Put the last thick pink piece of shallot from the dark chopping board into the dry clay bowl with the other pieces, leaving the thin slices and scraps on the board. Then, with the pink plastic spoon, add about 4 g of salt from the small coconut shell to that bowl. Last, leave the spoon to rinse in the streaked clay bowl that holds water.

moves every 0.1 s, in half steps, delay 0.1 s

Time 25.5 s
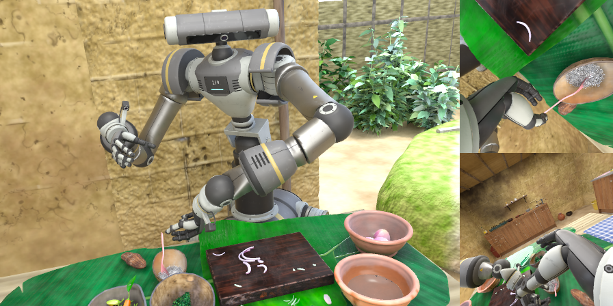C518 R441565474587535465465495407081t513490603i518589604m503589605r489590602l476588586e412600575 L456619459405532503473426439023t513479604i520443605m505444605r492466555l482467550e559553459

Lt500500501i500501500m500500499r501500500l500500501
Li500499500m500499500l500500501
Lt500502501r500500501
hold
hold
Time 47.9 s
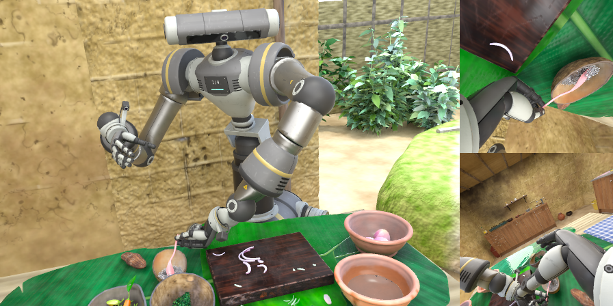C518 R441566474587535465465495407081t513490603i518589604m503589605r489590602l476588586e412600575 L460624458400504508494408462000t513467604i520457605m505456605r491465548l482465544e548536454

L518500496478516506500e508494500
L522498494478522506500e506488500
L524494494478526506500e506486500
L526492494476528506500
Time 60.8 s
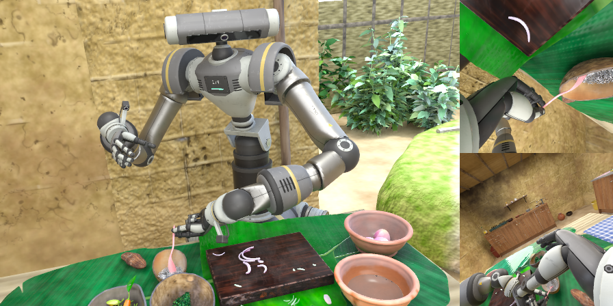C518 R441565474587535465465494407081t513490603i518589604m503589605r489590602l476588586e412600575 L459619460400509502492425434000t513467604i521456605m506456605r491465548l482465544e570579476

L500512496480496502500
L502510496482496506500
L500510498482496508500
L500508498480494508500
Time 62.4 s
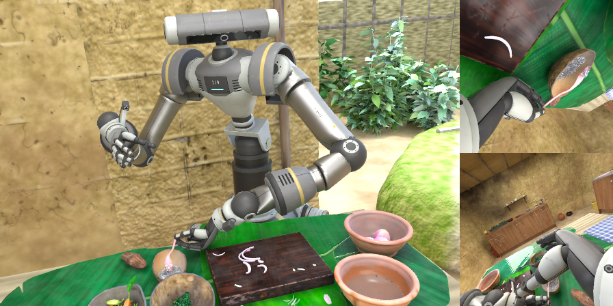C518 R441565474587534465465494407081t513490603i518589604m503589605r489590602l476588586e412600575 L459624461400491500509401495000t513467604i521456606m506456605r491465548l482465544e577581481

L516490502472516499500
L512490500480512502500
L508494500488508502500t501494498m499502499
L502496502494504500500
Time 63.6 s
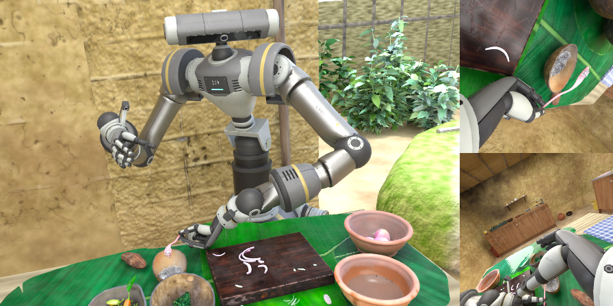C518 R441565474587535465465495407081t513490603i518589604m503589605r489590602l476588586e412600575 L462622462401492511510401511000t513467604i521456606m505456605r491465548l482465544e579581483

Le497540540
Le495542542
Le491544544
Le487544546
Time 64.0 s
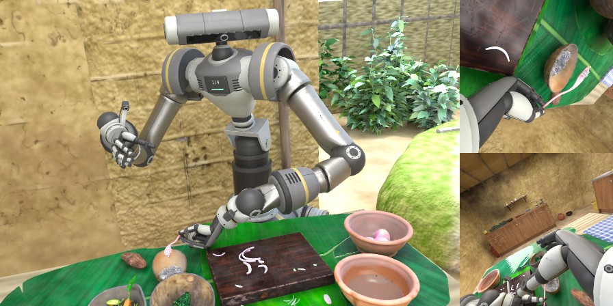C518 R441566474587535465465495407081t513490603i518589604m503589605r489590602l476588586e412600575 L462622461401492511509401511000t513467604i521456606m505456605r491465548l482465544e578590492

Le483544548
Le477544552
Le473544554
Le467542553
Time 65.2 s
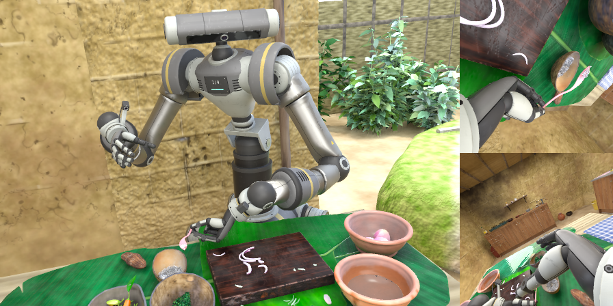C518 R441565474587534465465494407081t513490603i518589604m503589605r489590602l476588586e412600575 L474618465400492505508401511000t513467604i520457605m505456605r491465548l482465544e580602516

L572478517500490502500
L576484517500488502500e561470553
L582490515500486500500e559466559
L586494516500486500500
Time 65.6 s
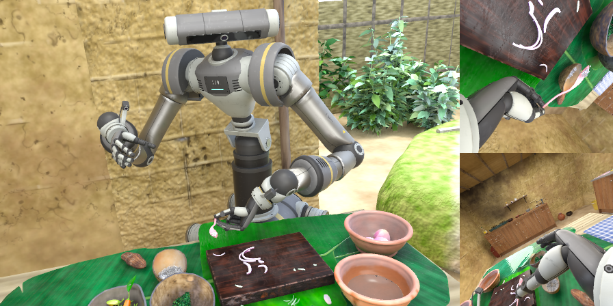C518 R441566474587534465465495407081t513490603i518589604m503589605r489590602l476588586e412600575 L491615468400492496507401512000t513467604i520456605m505456605r491465548l482465544e594594527

L590498514500486500500
L592500514500486502500
L592500514500484502500
L592502514500484500500
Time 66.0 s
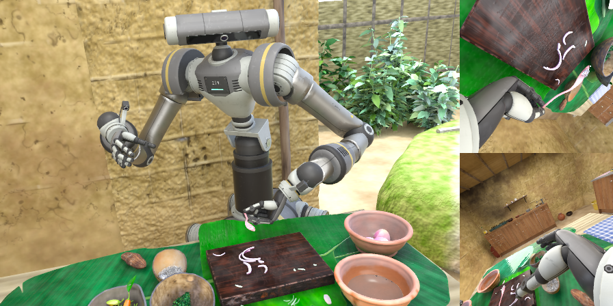C518 R441565474587535465465494407081t513490603i518589604m503589605r489590602l476588586e411600575 L511614471402491484507401513000t513467604i520456605m505456605r491465548l482465544e605583542

L592500514500486500500
L592500512500486500500e511466578
L592500512500484500500
L590500514500484500500
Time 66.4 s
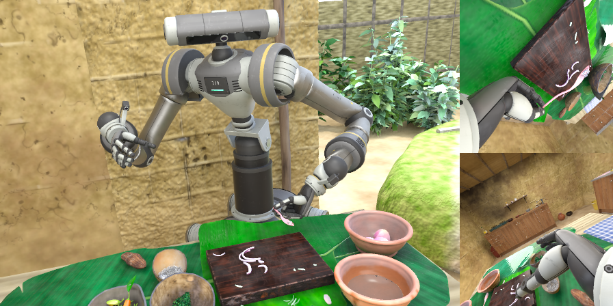C518 R441566474587534465465495407081t513490603i518589604m503589605r489590602l476588586e411601574 L532614474404492473505401513000t513467604i520457605m505456605r491465548l482465544e608575558

L590500514498486500500
L592502514500486502500
L592502512500484502500
L592500512500484500500
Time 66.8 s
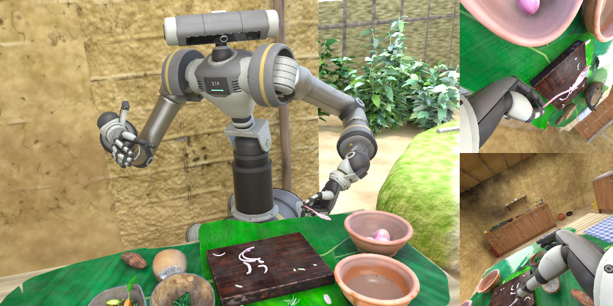C518 R441565474587535465465494407081t513490603i518589604m503589605r489590602l476588586e411601574 L552614476408491462504401514000t513467604i520457605m505456605r491465548l482465544e605570571

L590500514500486500500
L584498514504486502500
L576496513508488502500
L560492513516492504500
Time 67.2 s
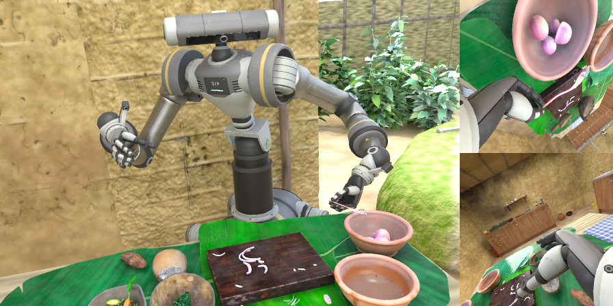C518 R441565474587535465465494407081t513490603i518589604m503589605r489590602l476588586e411601574 L571614479412492453503401511000t513467604i520457605m505456605r491465548l482465544e603567578

L544488513526496506500
L530486509532500509500
L522484502534502511500
L514482496534504511500t499494498i500504499
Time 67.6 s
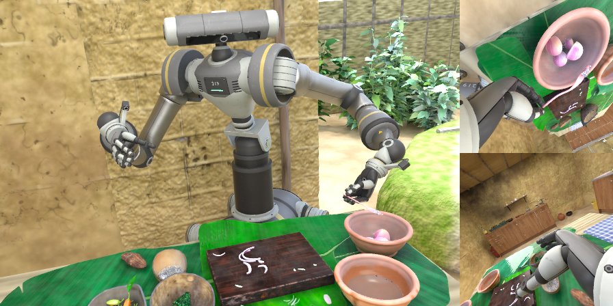C518 R441565474587535465465494407081t513490603i518589604m503589605r489590602l476588586e411601574 L579611481413497451509401489000t513467604i520457605m505456605r491465548l482465544e609559574

L510482490534504511500e531476457
L508484486534504511500e523494458
L508484486534506511500e519496456
L506484486534506511500e517496454
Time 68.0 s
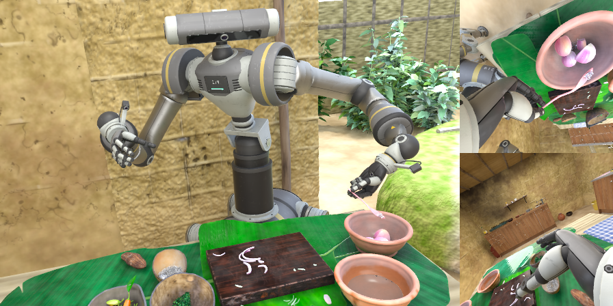C518 R441565474587535465465494407081t513490603i518589604m503589605r489590602l476588586e412600575 L581607479411503454516408463000t512467604i521457605m505456605r491465548l482465544e615555564

L506484484534506511500e513502456
L508482486532504511500e513500454
L508482486534504511500
L506484486534506509500e513492450
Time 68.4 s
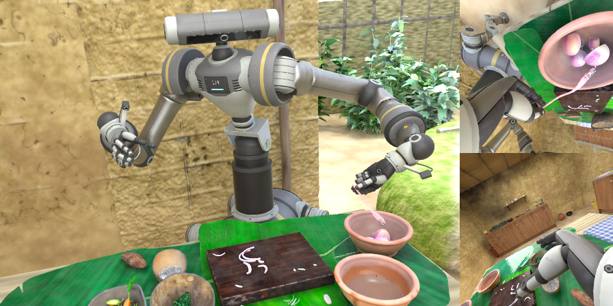C518 R441565474587535465465494407081t513490603i518589604m503589605r489590602l476588586e412600575 L582603476409507458522423441000t512467604i521457605m505456605r491465548l482465544e618554554

L506486486534506509500t501494498m500503498e507504454
L506486488530504511500e505504458
L506488490524504508500e505498466
L504492494516502504500
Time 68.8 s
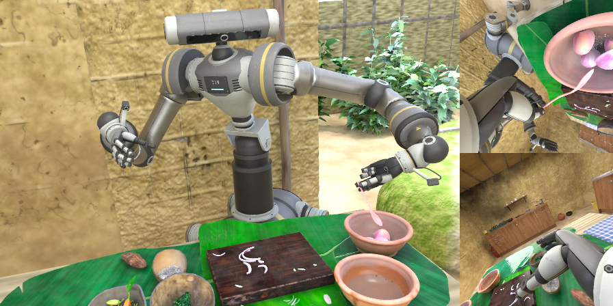C518 R441565474587535465465495407081t513490603i518589604m503589605r489590602l476588586e412600575 L584600473407509463524440424000t512467604i521457605m505456605r491465548l482465544e620554545

L502496498
L500500500502500500500
hold
hold
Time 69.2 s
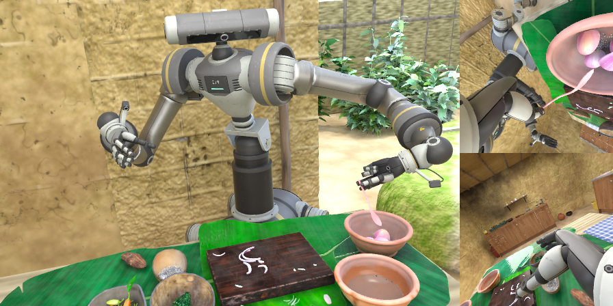C518 R441566474587535465465495407081t513490603i518589604m503589605r489590602l476588586e412600575 L584600473407510464524443422000t512467604i521457605m505456605r491465548l482465544e620554544

hold
L496492500
L488484502502498500500
L472470501502496498500
L452462503e496504524
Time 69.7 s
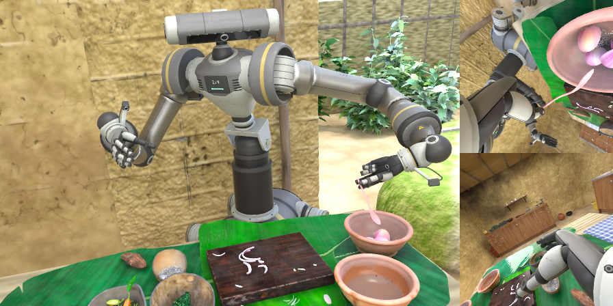C518 R441565474587535465465495407081t513490603i518589604m503589605r489590602l476588586e412600575 L582598473408511463525443422000t512467604i521457605m505456605r491465548l482465544e620552545

L428476501494500498500e490528520
L410496498488504498500
L402504498486508500500t502493498m500503499
L398508498484508500500
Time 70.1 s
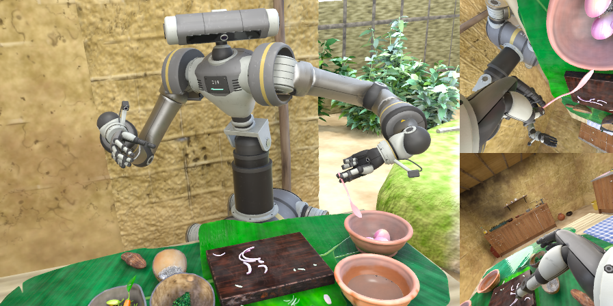C518 R441565474587535465465494407081t513490603i518589604m503589605r489590602l476588586e412600575 L565594473407510464523438425000t512467604i521457605m505456605r491465548l482465544e618558547

L394510496484508498500
L396510498484508498500
L396508498484508498500
L396510498486508500500
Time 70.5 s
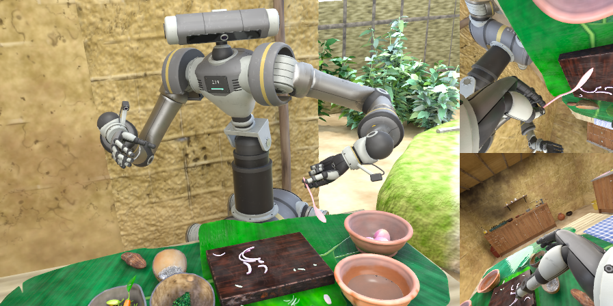C518 R441565474587535465465494407081t513490603i518589604m503589605r489590602l476588586e412600575 L542596472405507469517429432000t513467604i521457605m505456605r491465548l482465544e617562540

L396510498486508500500
L398508496488508498500e495496418
L396504490496510498500
L398502482504512500500
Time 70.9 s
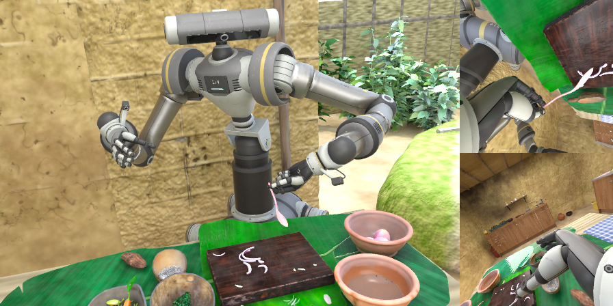C518 R441565474587535465465494407081t513490603i518589604m503589605r489590602l476588586e412600575 L518597472403505474512423437000t513467604i521457605m505456605r491465548l482465544e616562521

L414500482506510500500
L432500485508508498500
L442500485508508498500e463500425
L440500481508508498500e453544451
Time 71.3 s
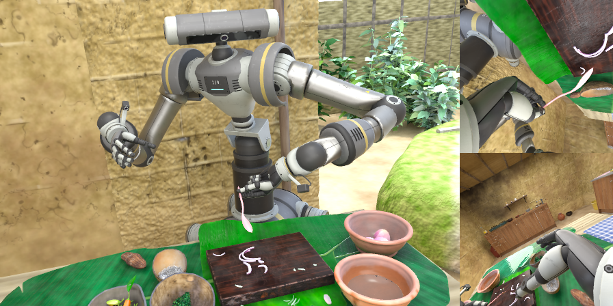C518 R441565474587535465465494407081t513490603i518589604m503589605r489590602l476588586e412600575 L500597468402506482507426433000t513467604i521457605m505456605r491465548l482465544e609560499

L434500481508508498500e439582469
L428498483508508498500e429586471
L416498480510510498500
L404498478512512500500
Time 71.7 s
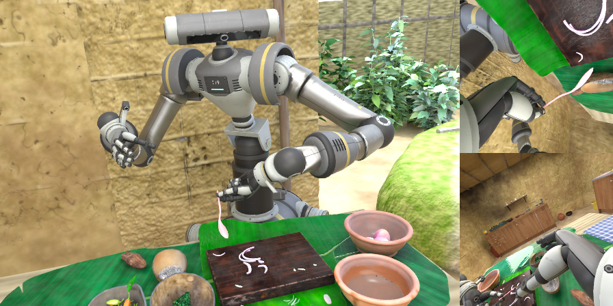C518 R441565474587535465465495407081t513490603i518589604m503589605r489590602l476588586e412600575 L485597465401508489502430428000t513467604i521457605m505456605r491465548l482465544e593577491

L400498478512512500500
L404502480512512498500
L424520487510508498500
L448540493508504500500
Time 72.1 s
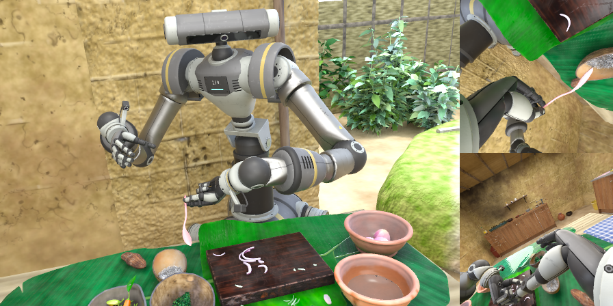C518 R441565474587535465465494407081t513490603i518589604m503589605r489590602l476588586e412600575 L464598460400509499495437422000t513467604i521457605m505456605r491465548l482465544e570586482

L464552497506500500500
L468554499504500500500
L476542502504500500500
L486524500
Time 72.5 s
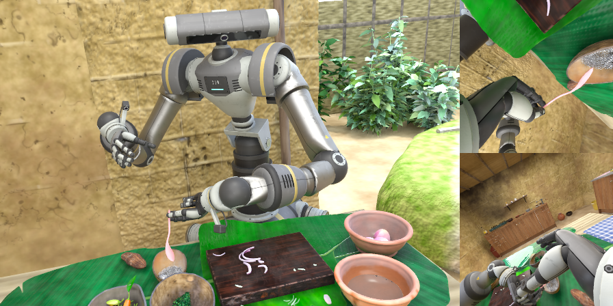C518 R441565474587535465465495407081t513490603i518589604m503589605r489590602l476588586e412600575 L455609460400509501494441419000t513467604i521457605m505456605r491465548l482465544e562591483

L494510500
hold
hold
L502502500
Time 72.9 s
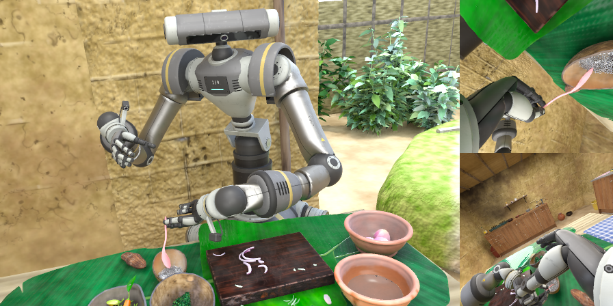C518 R441565474587535465465494407081t513490603i518589604m503589605r489590602l476588586e412600575 L454611460400509501494442419000t513467604i521457605m505456605r491465548l482465544e561592484

L502504500500502498500
L500508500500508496500
L498510500500512496500
L498514502500512496500
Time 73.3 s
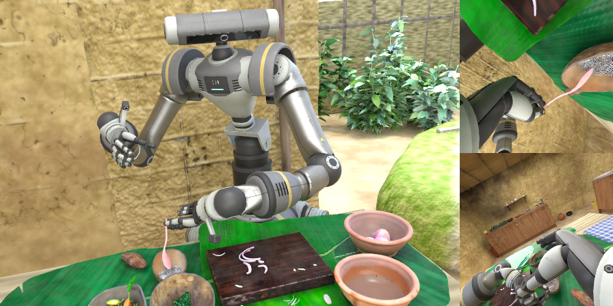C518 R441565474587535465465495407081t513490603i518589604m503589605r489590602l476588586e412600575 L454612460401511506489442420000t513467604i521457605m505456605r491465548l482465544e559591482

L500514502498512494500
L500512500496512494500
L500514500492508496500
L500516500488504498500
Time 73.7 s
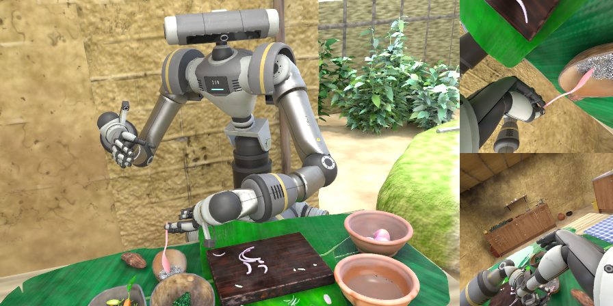C518 R441565474587535465465494407081t513490603i518589604m503589605r489590602l476588586e412600575 L454616461402515513480440423000t513467604i521457605m505456605r491465548l482465544e557591481

L502514498484502498500
L504514498480500498500
L504514498480500500500
L504512498482498500500
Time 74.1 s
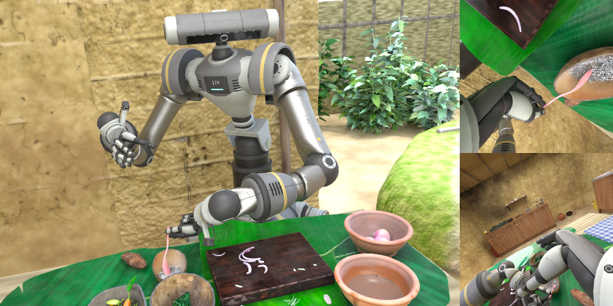C518 R441565474587535465465494407081t513490603i518589604m503589605r489590602l476588586e412600575 L455619460402518512479430432000t513467604i521457605m505456605r491465548l482465544e558590481

L504512496482498502500
L504512496482496504500
L504508496482494508500i498504498
L504506496482494510500
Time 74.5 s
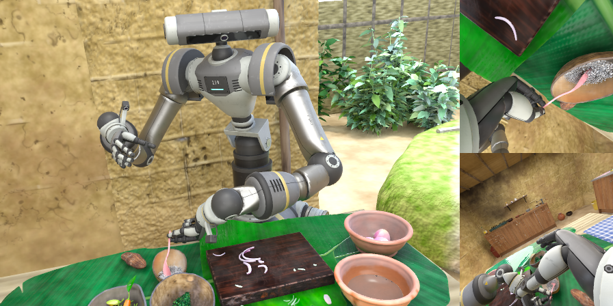C518 R441565474587535465465495407081t513490603i518589604m503589605r489590602l476588586e412600575 L456621459402516506483421442000t513467604i521457605m505456605r491465548l482465544e562591483

L504508500484494510500
L504508500484494510500
L504506500484494510500
L504506500484494512500
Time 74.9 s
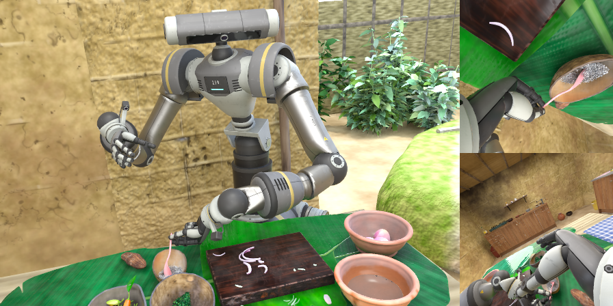C518 R441565474587535465465495407081t513490603i518589604m503589605r489590602l476588586e412600575 L457623459400510500491413452000t513467604i520456605m505456605r491465548l482465544e566592486

L502506502484494510500
L502506500482496506500
L504502500480500502500
L506500502476504500500
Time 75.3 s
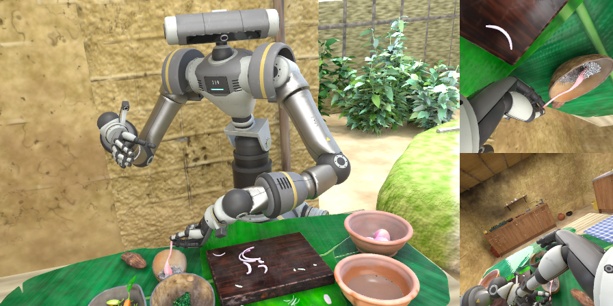C518 R441565474587535465465495407081t513490603i518589604m503589605r489590602l476588586e412600575 L457624459400505497497407464000t513467604i520457605m505456605r491465548l482465544e569593489

L506496504470508499500
L508494506468510499500
L508490508468510499500
L510484506468512501500
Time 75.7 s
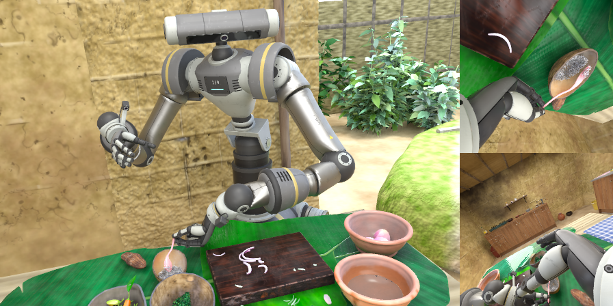C518 R441565474587535465465494407081t513490603i518589604m503589605r489590602l476588586e412600575 L459622460400505503495401488000t513467604i520457605m505456605r491465548l482465544e573591489

L508482506470512501500
L506486504478508502500
L504490502488504500500
Lt500493498i499504499
